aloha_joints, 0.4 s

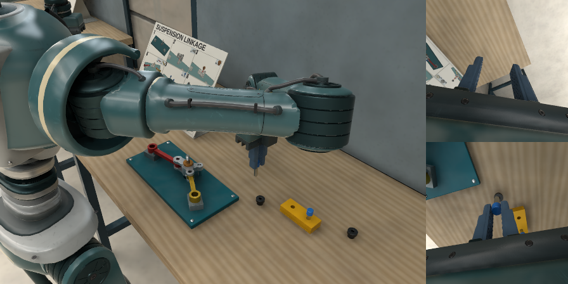R joints 96 67 -116 114 -96 71 -26, 393 -314 128, 0 0 -100, 96 -29 0, 14. L joints 83 79 -70 129 97 -101 86, 329 313 278, 0 0 -100, -57 82 0, 46. Torso joints 504. Base. Camera -222 -638 687, 65 49 -59, 60 -80 -1
[1.450, 1.374, -1.224, 2.258, 1.699, -1.764, 1.494, 0.42, 1.682, 1.174, -2.020, 1.994, -1.680, 1.239, -0.450, 0.13, 0.504, 0.000, 0.000, 0.000]

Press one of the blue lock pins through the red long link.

[1.449, 1.376, -1.225, 2.259, 1.697, -1.761, 1.493, 0.42, 1.695, 1.022, -2.015, 2.069, -1.679, 1.243, -0.229, 0.00, 0.505, 0.000, 0.000, 0.000]
